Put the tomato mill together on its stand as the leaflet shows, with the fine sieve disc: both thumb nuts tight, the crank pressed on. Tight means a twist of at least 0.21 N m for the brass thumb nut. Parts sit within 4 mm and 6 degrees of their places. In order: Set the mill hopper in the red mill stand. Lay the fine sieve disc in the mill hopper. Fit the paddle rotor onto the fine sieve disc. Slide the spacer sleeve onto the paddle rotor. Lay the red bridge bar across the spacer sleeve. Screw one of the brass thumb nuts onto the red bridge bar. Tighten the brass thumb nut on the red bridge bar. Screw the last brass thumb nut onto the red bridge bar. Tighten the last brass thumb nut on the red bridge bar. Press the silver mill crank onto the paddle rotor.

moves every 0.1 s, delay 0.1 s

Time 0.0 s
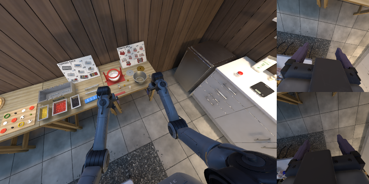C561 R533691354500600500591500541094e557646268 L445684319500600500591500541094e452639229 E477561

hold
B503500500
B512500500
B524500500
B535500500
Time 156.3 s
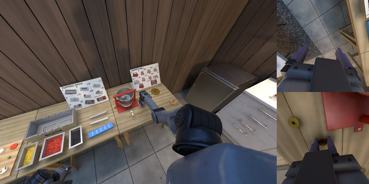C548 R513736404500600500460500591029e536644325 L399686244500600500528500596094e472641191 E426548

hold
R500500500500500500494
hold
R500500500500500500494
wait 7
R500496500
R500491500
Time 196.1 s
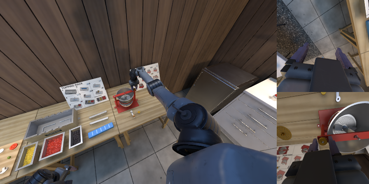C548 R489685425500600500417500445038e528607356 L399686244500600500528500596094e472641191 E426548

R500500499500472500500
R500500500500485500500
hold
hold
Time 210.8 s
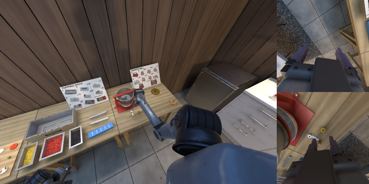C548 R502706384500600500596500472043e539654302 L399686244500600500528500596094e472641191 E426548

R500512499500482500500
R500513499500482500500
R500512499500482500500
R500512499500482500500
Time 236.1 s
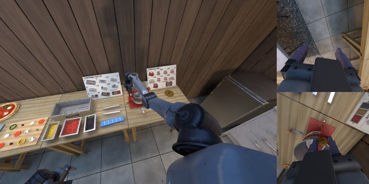C548 R475688420500600500421500561038e520626346 L399689246500600500527500596094e472644193 E426548

R500499500499450501500
R500499500500450501500
R500500500500450500500
R500500500500450500500e500485509 L500500500
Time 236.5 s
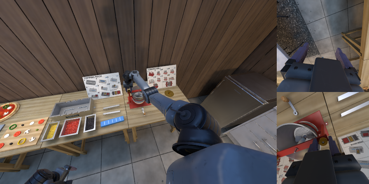C548 R475688420500600500401500487038e521619351 L399689246500600500527500596094e472644193 E426548

R500500501500452500500
R500500500500460500500
R501500500499472500500
R500500500500486500500
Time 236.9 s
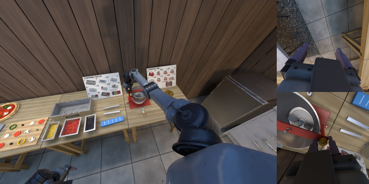C548 R475688421500600500433500425038e521613355 L399689246500600500527500596094e472644193 E426548

R500500500500496500500
hold
hold
R500500500500500500495
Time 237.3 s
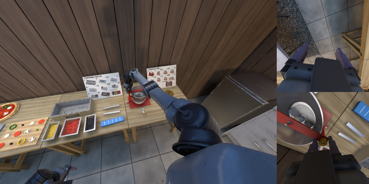C548 R475688421500600500443500418038e521611355 L399689246500600500527500596094e472644194 E426548

hold
R500500500500500500495
hold
R500500500500500500495
hold
R500500500500500500495
hold
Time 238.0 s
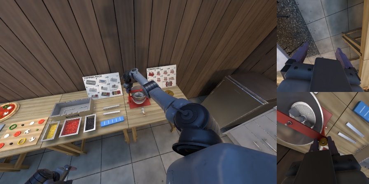C548 R475688421500600500444500417033e521611355 L399689246500600500527500596094e472644193 E426548

hold
R500500500500500500495
hold
R500500500500500500495
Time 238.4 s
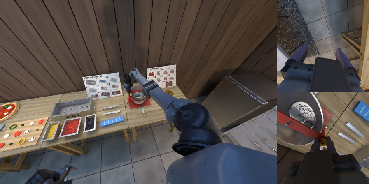C548 R475688421500600500444500417027e521611355 L399689246500600500527500596094e472644193 E426548

R500500500500500500504
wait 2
R500500500500511500500e501506498
R500500500500524500500
R500500500500536500500
R500500500500545500500
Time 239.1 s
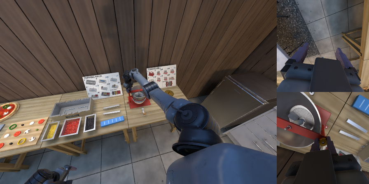C548 R475688421500600500430500429027e521613355 L399689246500600500527500596094e472644194 E426548

R500500500500550500500e500516490
R500500500500551500500
R500500501500550500500
R500500501500551500500
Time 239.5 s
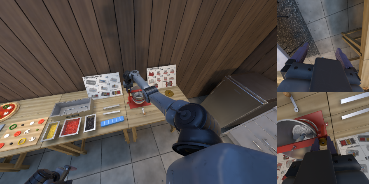C548 R475688420500600500400500495027e521619351 L399689246500600500527500596094e472644194 E426548

R501500501500551500500
R501500500500550500500
R501499500500550500500
R501499500500551500500
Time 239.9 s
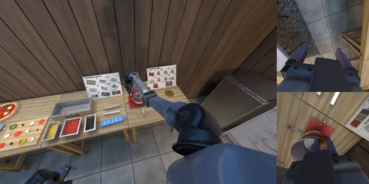C548 R475688420500600500426500567027e520626346 L399689246500600500527500596094e472644194 E426548

R501499500500551500500
R501499500500550500500
R501499500500550500500
R501499500499550500500
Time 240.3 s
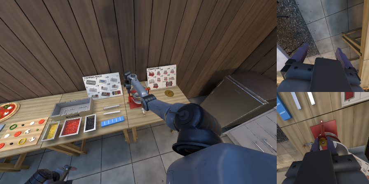C548 R475688421499600500495500600027e519630342 L399689246500600500527500596094e472644193 E426548

R502499499499550500500
R502499499499551500500
R501499499499550499500
R501499499499550499500
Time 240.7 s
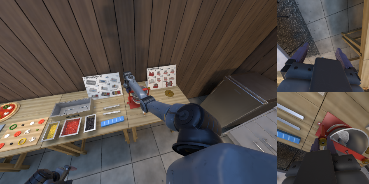C548 R475688421499600500567500574027e517631340 L399689246500600500527500596094e472644193 E426548

R501499499499551500500
R501499499499551500500
R501499498499550500500e488489503
R500499498499550500500
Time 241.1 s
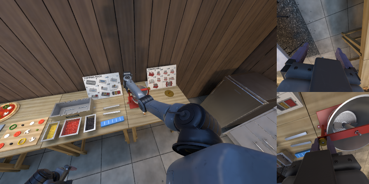C548 R475688421500600501600500504027e514628340 L399689246500600500527500596094e472644193 E426548

R500499498499550500500
R500499499499550500500
R500499499499551500500
R500499499500551501500
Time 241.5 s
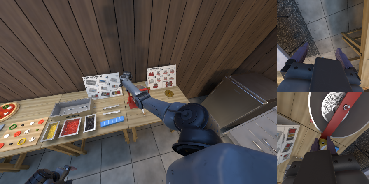C548 R475688421500600500574500433027e508622342 L399689246500600500527500596094e472644193 E426548

R500499499500550501500
R499499499499550500500
R499499499499550500500
R499499499500550500500
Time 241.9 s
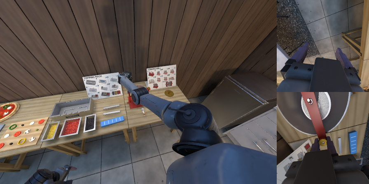C548 R475688421500600500505500400027e503613345 L399689246500600500527500596094e472644193 E426548

R499499499500550500500
R499499500500549500500
R499499500500539500500
R499498500500528500500
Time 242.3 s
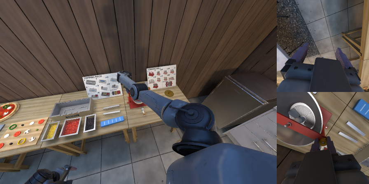C548 R475688420500600500433500425027e502606348 L399689246500600500527500596094e472644193 E426548

R499498500500515500500
hold
hold
R499498500500500500515
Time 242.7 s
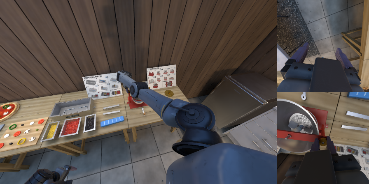C548 R475688420500600500416500446027e502605349 L399689246500600500527500596094e472644193 E426548

R499498500500500500511
hold
hold
hold
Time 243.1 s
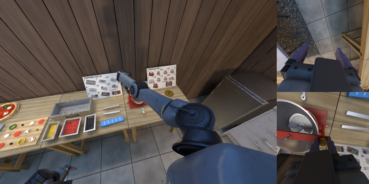C548 R475688420500600500416500446037e502605349 L399689246500600500527500596094e472644193 E426548

R501500500500499500500
R501501500
hold
hold
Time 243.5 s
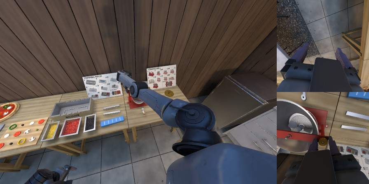C548 R475688420500600500416500445038e502605348 L399689246500600500527500596094e472644193 E426548

hold
R500500501500489500500e500504498
R500500501500476500500
R500500499500464500500
R500500499500454500500
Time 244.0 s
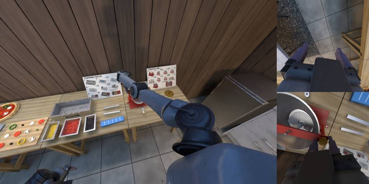C548 R475688421500600500433500426038e502607347 L399689246500600500527500596094e472644193 E426548

R500501500500450500500
R500500500500450500500
R500500500500450500500e506518494
R500500500500449500500
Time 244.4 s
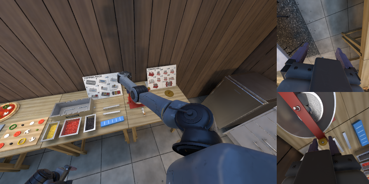C548 R475688421500600500493500400038e503612346 L399689246500600500527500596094e472644193 E426548

R501501500500449500500
R500500500499450500500
R500500500499450500500
R500500501500450501500
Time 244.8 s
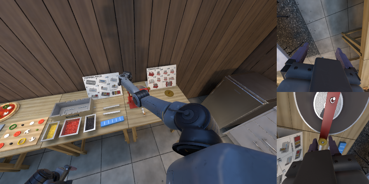C548 R475688421500600500566500425038e506620343 L399689246500600500527500596094e472644193 E426548

R500501500500450501500
R500500500500450500500
R500500500500449500500
R500500500500449501500
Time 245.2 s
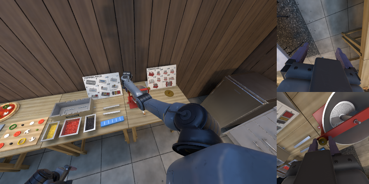C548 R475688421500600500600500503038e513627341 L399689246500600500527500596094e472644194 E426548

R500500500500450501500
R500500500500451500500
R500500500500450500500
R500500500500450501500
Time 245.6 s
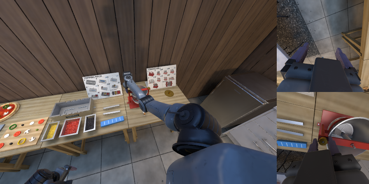C548 R475688420500600500575500566038e516630340 L399689246500600500527500596094e472644194 E426548

R501500500500450501500
R500500500500450500500
R499500501500450500500
R500499501500450501500
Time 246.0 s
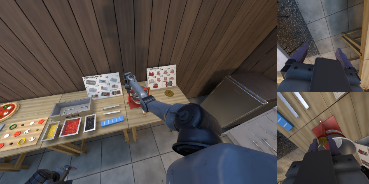C548 R475688420500600500507500600038e518630341 L399689246500600500527500596094e472644194 E426548

R501499500500450500500
R500500500500450500500
R499500500500450501500
R500500500500450500500
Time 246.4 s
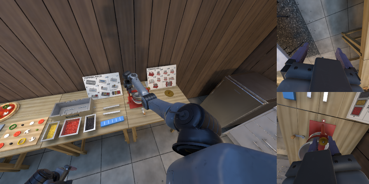C548 R475688420500600500434500576038e520627344 L399689246500600500527500596094e472644193 E426548

R500500500500450500500
R500500500499450500500
R500500500499450500500
R500499500500451501500e501486509
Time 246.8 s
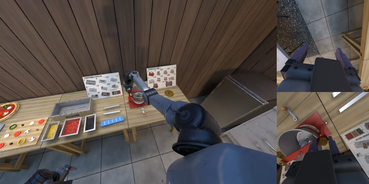C548 R475688420500600500400500507038e521621350 L399689246500600500527500596094e472644193 E426548

R500499500500461501500
R500501500500472500500
R500500501500485500500
R500499500
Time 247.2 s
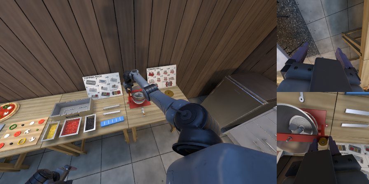C548 R475689421500600500414500449038e521615353 L399689246500600500527500596094e472644193 E426548

hold
hold
hold
hold
R500500500500500500495
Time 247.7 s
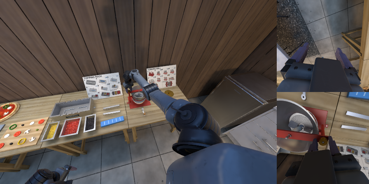C548 R475688421500600500416500445038e522615354 L399689246500600500527500596094e472644193 E426548

hold
R500500500500500500495
hold
R500500500500500500495
hold
R500500500500500500495
hold
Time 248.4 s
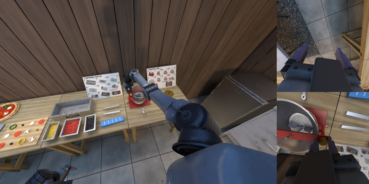C548 R475688421500600500416500445033e522615354 L399689246500600500527500596094e472644194 E426548

R500500500500500500495
hold
R500500500500500500495
R500500500500500500504
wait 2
R500500500500511500500
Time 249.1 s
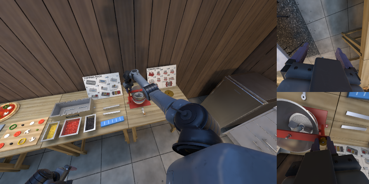C548 R475688421500600500416500445027e521615354 L399689246500600500527500596094e472644194 E426548

R500500500500524500500
R500500500500536500500e499512493
R500500500500546500500
R500500500500550500500
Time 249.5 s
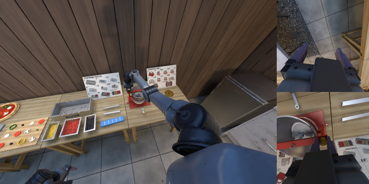C548 R475688420500600500401500486027e521618352 L399689246500600500527500596094e472644194 E426548

R500500500500550500500
R500500500500550500500e496517487
R501500500500550500500
R501500500500551500500
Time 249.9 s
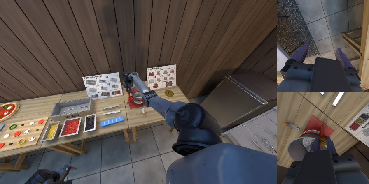C548 R475688420500600500419500559027e520625347 L399689246500600500527500596094e472644193 E426548

R501500500500551500500
R501500500500550500500
R501500500500550500500
R501500500500551500500
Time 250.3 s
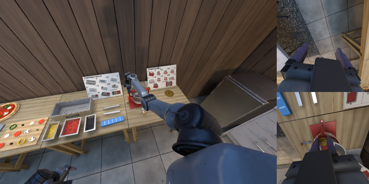C548 R475688421500600500485500599027e519629342 L399689246500600500527500596094e472644193 E426548

R501500500500551500500
R501500499500550500500
R501500499500550500500
R501500499500551500500
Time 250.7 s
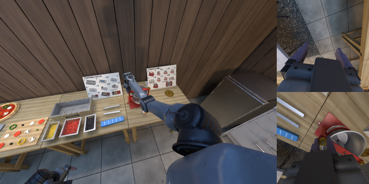C548 R475688421500600500559500580027e517630340 L399689246500600500527500596094e472644193 E426548

R501500499499551500500
R501500499499550500500
R501499499500550500500e490491502
R501499499500551500500
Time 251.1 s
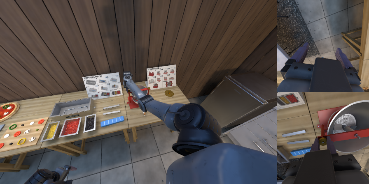C548 R475688421500600500599500515027e514629340 L399689246500600500527500596094e472644193 E426548

R500499499499551500500
R500500499499550501500
R500500499500550500500
R500499499500551500500
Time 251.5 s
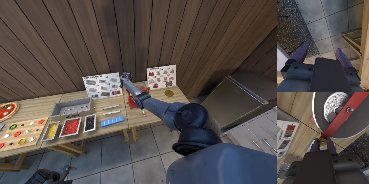C548 R475688421500600500580500441027e509623342 L399689246500600500527500596094e472644193 E426548

R500499499500551500500
R500499499500550500500
R500499499500550500500
R500499499500551500500
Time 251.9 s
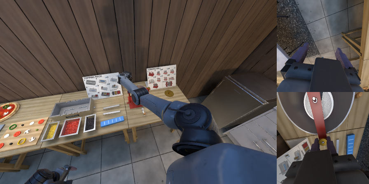C548 R475688421500600500515500401027e504615344 L399689246500600500527500596094e472644193 E426548

R499499499500551500500
R499499500500550500500
R500499500500548500500
R500499500500539500500
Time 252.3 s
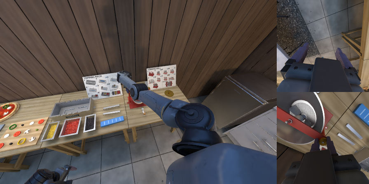C548 R475688421500600500441500419027e502608347 L399689246500600500527500596094e472644193 E426548

R500499500500528500500
R500499500500515500500
R500499500500505500500
hold
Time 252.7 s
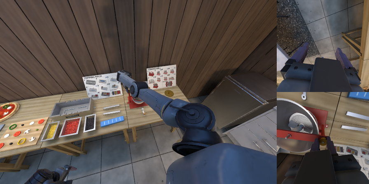C548 R475688420500600500416500445027e502605349 L399689246500600500527500596094e472644193 E426548

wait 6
R500499500500500500515
R500499500500500500511
hold
hold
hold
hold
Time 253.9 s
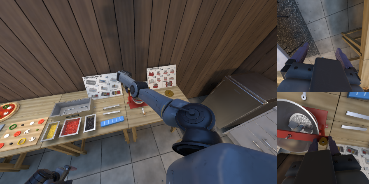C548 R475688421500600500416500445038e502604349 L399689246500600500527500596094e472644193 E426548

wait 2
R500500500500489500500
R500500500500476500500
R500500500500464500500e500511495
R500500500500455500500
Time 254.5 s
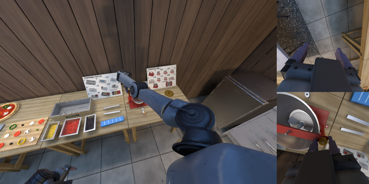C548 R475688421500600500427500431038e502605348 L399689246500600500527500596094e472644193 E426548

R500501499500450500500
R499500500500449501500
R500500501500449500500
R501500500500450500500e508518494
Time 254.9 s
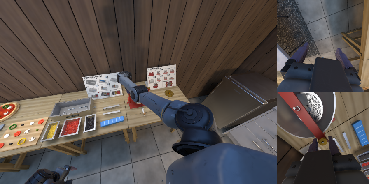C548 R475688421500600500493500400038e503612346 L399689246500600500527500596094e472644193 E426548

R500500500500450500500
R500501500500450500500
R499501500500450500500
R500500500500450500500
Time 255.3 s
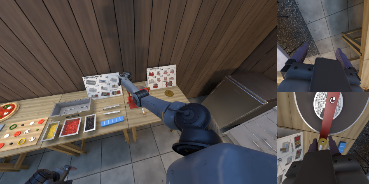C548 R475688421500600500565500424038e506619343 L399689246500600500527500596094e472644194 E426548

R500500500500449500500
R500500500500449500500
R500500500499450501500
R501500500499450501500
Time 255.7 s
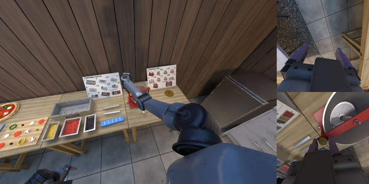C548 R475688421500600500600500493038e512626341 L399689246500600500527500596094e472644193 E426548

R501500501500450500500
R500500500501450500500
R500500500500450501500
R500500500500450500500
